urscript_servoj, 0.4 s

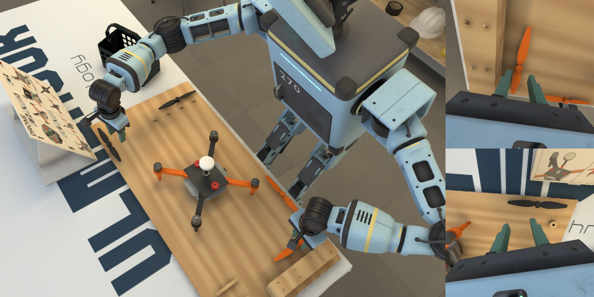R joints 89 36 -70 63 72 -88 8, 609 -319 870, 0 2 -100, 29 -96 -2, 42. L joints 83 73 -93 130 -116 74 59, 317 316 822, -1 0 -100, -6 -100 0, 34. Torso joints 455. Base. Camera 815 453 1946, -37 -41 -83, -81 59 7
servoj([1.5508, 0.6242, -1.2160, 1.1004, 1.2582, -1.5311, 0.1350]) # right
rq_move(157) # right
servoj([1.4419, 1.2654, -1.6290, 2.2752, -2.0239, 1.2841, 1.0254]) # left
rq_move(175) # left
set_torso([0.455])
set_base([0.000, 0.000, 0.0000])

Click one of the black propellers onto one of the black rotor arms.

servoj([1.5543, 0.5262, -1.2077, 0.7509, 1.2410, -1.4360, 0.1882]) # right
servoj([1.4406, 1.2647, -1.6300, 2.2743, -2.0247, 1.2832, 1.0255]) # left
set_base([0.000, 0.000, 0.0001])
